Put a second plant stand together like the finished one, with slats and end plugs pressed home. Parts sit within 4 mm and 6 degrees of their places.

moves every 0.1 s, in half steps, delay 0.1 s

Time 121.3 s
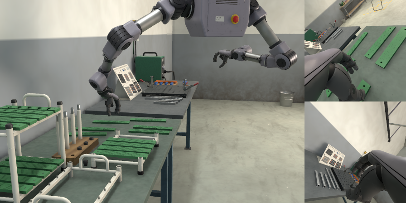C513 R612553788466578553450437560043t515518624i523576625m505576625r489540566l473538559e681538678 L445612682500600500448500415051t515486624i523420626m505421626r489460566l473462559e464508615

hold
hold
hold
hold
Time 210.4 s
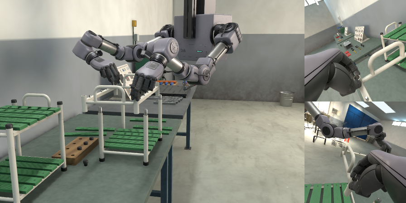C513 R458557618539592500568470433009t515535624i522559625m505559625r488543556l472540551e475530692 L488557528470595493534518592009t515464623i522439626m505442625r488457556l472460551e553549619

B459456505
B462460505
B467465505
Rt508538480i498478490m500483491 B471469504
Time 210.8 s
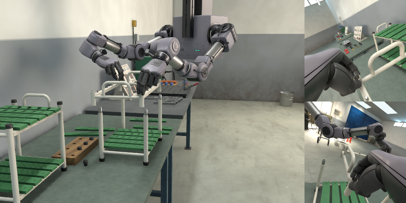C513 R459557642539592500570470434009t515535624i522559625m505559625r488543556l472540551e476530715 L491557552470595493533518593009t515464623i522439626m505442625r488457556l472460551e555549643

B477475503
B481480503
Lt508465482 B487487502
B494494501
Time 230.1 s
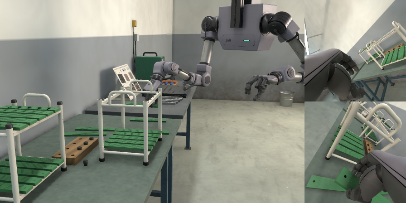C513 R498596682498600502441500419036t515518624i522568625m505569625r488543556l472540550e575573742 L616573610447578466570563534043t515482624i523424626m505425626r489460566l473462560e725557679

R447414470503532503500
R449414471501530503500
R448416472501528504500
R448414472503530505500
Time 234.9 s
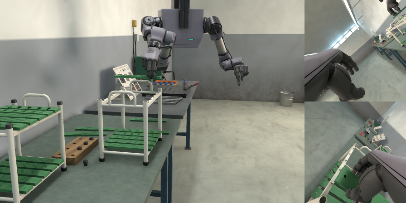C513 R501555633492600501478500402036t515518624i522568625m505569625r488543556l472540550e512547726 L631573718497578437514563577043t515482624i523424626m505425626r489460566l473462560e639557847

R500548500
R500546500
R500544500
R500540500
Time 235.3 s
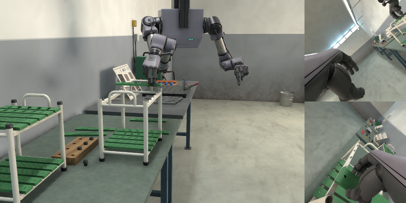C513 R501565633492600501478500402036t515518624i522568625m505569625r488543556l472540550e511550729 L631573718497578437514563577043t515482624i523424626m505425626r489460566l473462560e639557847

R500524500
hold
R498500499
hold
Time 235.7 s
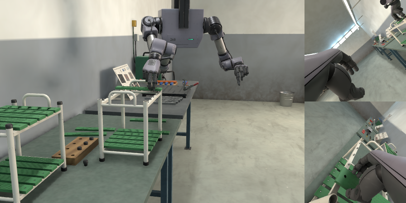C513 R501568633492600501478500402036t515518624i522568625m505569625r488543556l472540550e511551730 L631573718497578437514563577043t515482624i523424626m505425626r489460566l473462560e639557847

hold
hold
R502500501498498499500
R502502501
R500506500
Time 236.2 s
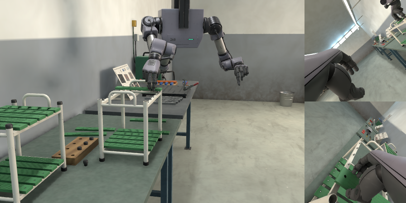C513 R501568633492600500479499402036t515518624i522568625m505569625r488543556l472540550e511552731 L631573718497578437514563577043t515482624i523424626m505425626r489460566l473462560e639557847

R500510500
R500512500
R500510500
hold
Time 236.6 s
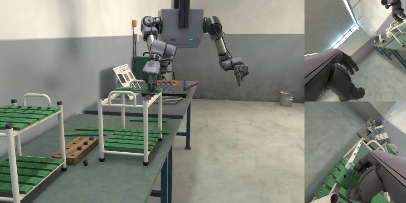C513 R501570633492600500479499402036t515518624i522568625m505569625r488543556l472540550e510553731 L631573718497578437514563577043t515482624i523424626m505425626r489460566l473462560e639557847

R500502500
hold
hold
Rt503529492i499485496m500487495
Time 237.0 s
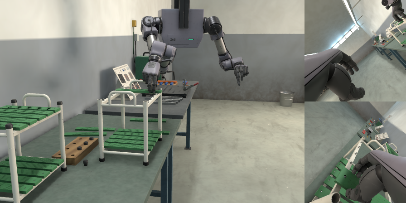C513 R501571633492600500479499402036t515518624i522568625m505569625r488543556l472540550e510553732 L631573718497578437514563577043t515482624i523424626m505425626r489460566l473462560e639557847

Rt501510499i500495499m500495499
Rt500499500i500501500m500501500
hold
Ri500501500
Rt500500499m500501500
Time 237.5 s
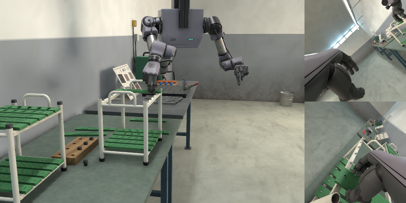C513 R501571633492600500479499402040t515515624i523570626m505571626r488543556l472540550e510553732 L631573718497578437514563577043t515482624i523424626m505425626r489460566l473462560e639557847

Rt500498500i500503500m500503500
Rt500497500i501506500m500506500r500499503l500499503
R500498500t500499501m500504500r500498505l500499504
R498486499t500503500i500502500r500499505l501498505
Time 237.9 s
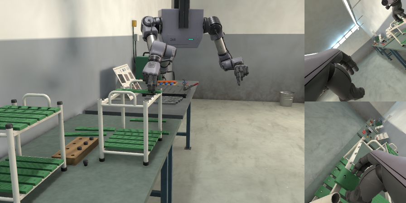C513 R501571633492600500479499402047t515513624i523575626m505575626r488542558l472539552e510553732 L631573718497578437514563577043t515482624i523424626m505425626r489460566l473462560e639557847

R494476498i500497500m500497500r500499507l500498507
R489480496501500496500t500507500
R482490496504500495500m500497499l500500503
R476496496504500495500t501519497i499491498m500491497r500500499l500501499
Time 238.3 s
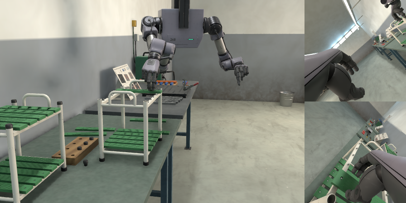C513 R500567633494600501479500402040t515518624i523573626m505573626r489540565l473537559e508551729 L631573718497578437514563577043t515482624i523424626m505425626r489460566l473462560e639557847

R475498498504500495500t500501500i500497500m500497500r500500501l500501500
R475498498502500494500t499500500i500496500m500497501
R477498499502500494500t499499501i500498500m500498501l500500501
R477498499502502494500i500496500m500496500
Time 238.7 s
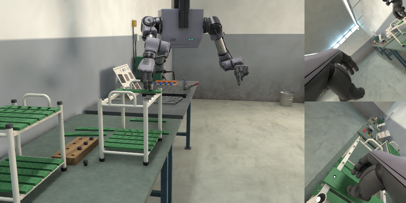C513 R495567632498600503479503402029t515524624i522568625m505568625r489540566l473538559e503551728 L631573718497578437514563577043t515482624i523424626m505425626r489460566l473462560e639557847

R477498501504502495500t500504500i500496500m500495500
R475500505t500504500i500497500m500496500
R474500508t500504500i500496500m500495500
R475502513t500504500i500496500m500496500
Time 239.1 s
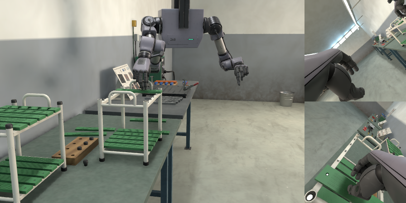C513 R490566633501600505478505403019t515529624i522563625m505562625r489540566l473538560e498551728 L631573718497578437514563577043t515482624i523424626m505425626r489460566l473462560e639557847

R476504515t500504500i500496500m500495500
R476504515t500504500i500496500m500495500
R479506514t500504500i500496500m500495500
R484510510t500504500i500496500m500495500
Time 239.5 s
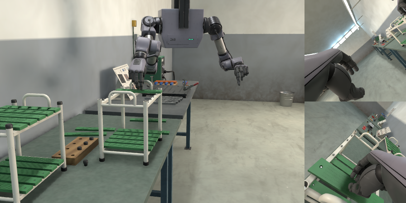C513 R485567636501600505478505403008t515534624i521558625m505556625r489540566l473538560e494553730 L631573718497578437514563577043t515482624i523424626m505425626r489460566l473462560e639557847

R491516508t500504500i500496500m500495500
R498520506t500504500i500495500
R501524504t500504500i500496500
R502524507t500504500i500497500
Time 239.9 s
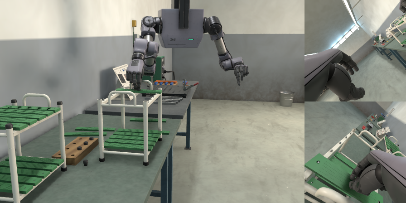C513 R483568637501600504478504403000t515538624i521553625m505551625r489540566l473538560e493555731 L631573717497578437514563577043t515482624i523424626m505425626r489460566l473462560e639557847

R501522509t500505499m500499499
R502510507t502520492i499490496m500491495r500500498l500500498
R503498505t505533483i499482492m500485491r500500497
R501484503t506538477i498479489m500482489r500500497l500500497
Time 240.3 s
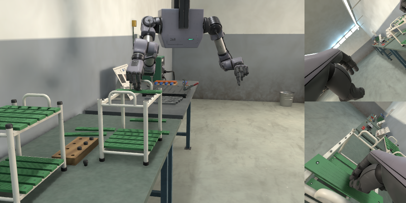C513 R483569637501600504478504403000t515543624i521551625m505548624r489540565l473538559e493555731 L631573717497578437514563577043t515482624i523424626m505425626r489460566l473462560e639557847

R501474498t506536478r500500497
R499480497t506534479m500485490r500500497l500500498
R500492500r500500497l500500498
Rr500500497l500500498
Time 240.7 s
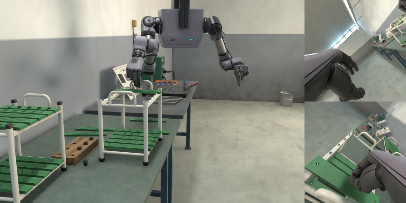C513 R483565637501600505478505403000t514545623i521551625m505546623r489540561l473538556e493553729 L631573718497578437514563577043t515482624i523424626m505425626r489460566l473462560e639557847

Rr500501497l500500498
Rt505528484i499484492m500489493r500501497l500501498
Rt503520490i499488495m500493496r500501497l500501498
R502502501t502512494i499493497m500497498l500501498
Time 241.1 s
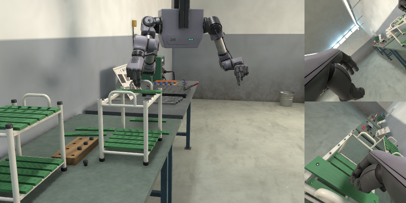C513 R483565637501600505478505403000t514545623i521551625m505546623r488541557l473539553e493553729 L631573718497578437514563577043t515482624i523424626m505425626r489460566l473462560e639557847

Rt500503498i500497499m500501501r500501498l500501498
Rt500498500i500499500m500503502r500501498l500501498
Ri500499500r500501501l500501500
Ri500499500r500500503l500500502
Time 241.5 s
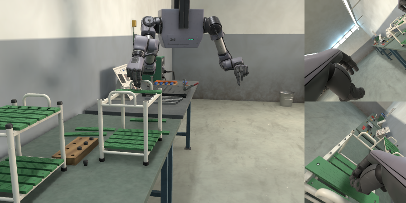C513 R483565637501600505478505403000t515542623i521552626m505549625r488543555l472540551e493553729 L631573718497578437514563577043t515482624i523424626m505425626r489460566l473462560e639557847

Rt500500499r500499504l500499503
R500486500t500501499r500499503
R500462500r500499502l500499502
R479456499498498499500t500499500i500502500m500503500r500499502
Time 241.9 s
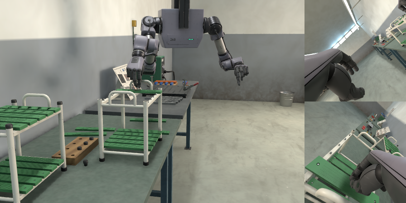C513 R483563637501600505478505403000t515541623i521552626m505550625r488542559l473539554e493552728 L631573718497578437514563577043t515482624i523424626m505425626r489460566l473462560e639557847

R443474500498494499500t500488502i501512502m500514502r500499503l500499503
R412500505500492500500t500477501i502522501m500525501r500499505l500499504
R398516504498492499500t500475501i502525500m500525500r500499505l500499504
R395526506498492499500t500484500i502517498
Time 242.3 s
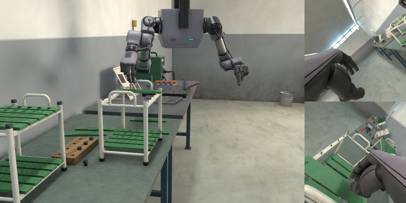C513 R470559637501600504482504402028t515525624i522568627m505569627r489540563l473538558e478551729 L631573718497578437514563577043t515482624i523424626m505425626r489460566l473462560e639557847

R394528509497490501500m500507499
R396530516497490501500l500500501
R395530524496490499500
R398530534496492499500t500501500i500499500
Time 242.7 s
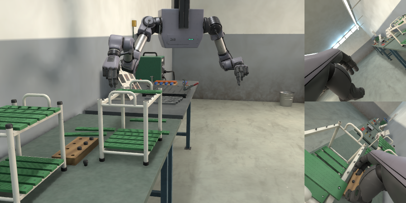C513 R448565640500600503489503401051t515514624i523580625m505580626r489540566l473537559e458549737 L631573718497578437514563577043t515482624i523424626m505425626r489460566l473462560e639557847

R403528544496492501500i500499500
R407530554497490501500
R412530562498490499500
R417530567498492499500
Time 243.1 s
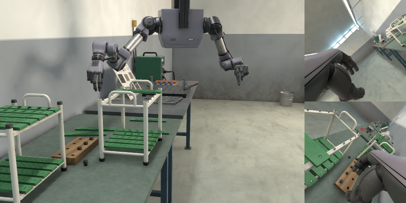C513 R428571649500600501496501400050t515515624i523579625m505580625r489540566l473537560e437545753 L631573718496578437514563577043t515482624i523424626m505425626r489460566l473462560e639557847

R420532571496492499500
R426546566498492499500
R440564554498492499500
R458586539
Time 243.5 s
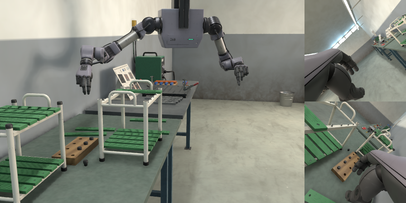C513 R412580663499600500503500400050t515515624i523579625m505580625r489540566l473537560e422534770 L631573718496578437514563577043t515482624i523424626m505425626r489460566l473462560e639557847

R477600520
R491610508
R499612502
R500612500
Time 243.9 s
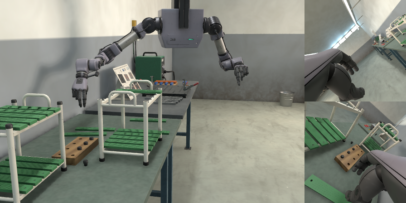C513 R407601667500600499504499400050t515515624i523579625m505580625r489540566l473537560e429544768 L631573718497578437514563577043t515482624i523424626m505425626r489460566l473462560e639557847

R501608498
R503602499
R503586499
R500556500
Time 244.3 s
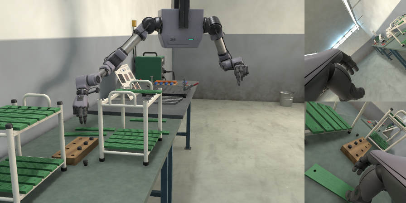C513 R407624667501600499504499400050t515515624i523579625m505580625r489540566l473537560e440552760 L631573718497578437514563577043t515482624i523424626m505425626r489460566l473462560e639557847

R500524500
hold
hold
hold
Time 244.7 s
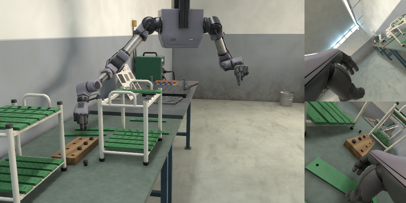C513 R407628667500600499504499400050t515515624i523579625m505580625r489540566l473537560e442552758 L631573718497578437514563577043t515482624i523424626m505425626r489460566l473462560e639557847

R502516501
R502532501
R504536499
R503528499
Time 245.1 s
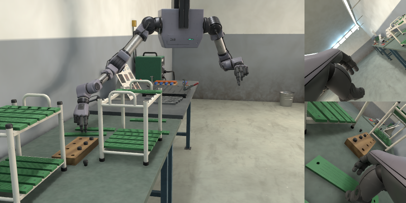C513 R408633667500600499504499400050t515515624i523579625m505580625r489540566l473537560e445552754 L631573718497578437514563577043t515482624i523424626m505425626r489460566l473462560e639557847

R498524499
R500522500
R502514501
hold
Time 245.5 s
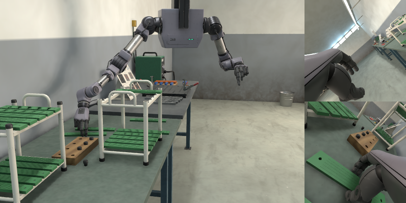C513 R408637667500600499504499400051t515513624i523579625m505580625r489540566l473537560e447551750 L631573718497578437514563577043t515482624i523424626m505425626r489460566l473462560e639557847

hold
Rt500504500i500496500m500496500
Rt500505500i500495500m500495500
Rm500495500
Ri500495500m500495500
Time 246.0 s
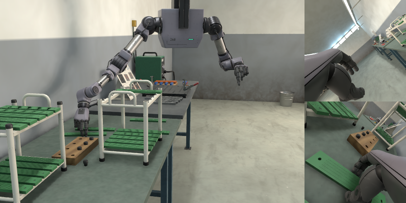C513 R408637667500600499504499400047t515514624i523577626m505576625r489540566l473537560e447551749 L631573718497578437514563577043t515482624i523424626m505425626r489460566l473462560e639557847

Rt500505500i499495500m500495500
Ri499495500m500495500
Rt500505500i499494500m500495500
Ri499494500m500499500
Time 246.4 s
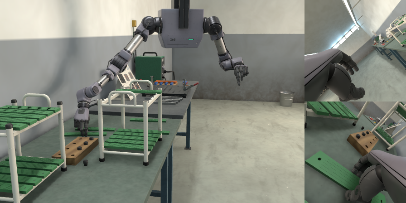C513 R408637667500600499504499400042t515515624i523573626m505570625r489540566l473537560e447551749 L631573717497578437514563577043t515482624i523424626m505425626r489460566l473462560e639557847

Rt500501500i499494500m500501500
Ri499493500
Rt500503500i500497499m500498499
Rt501517497i499491497m500492497r500500499l500500498
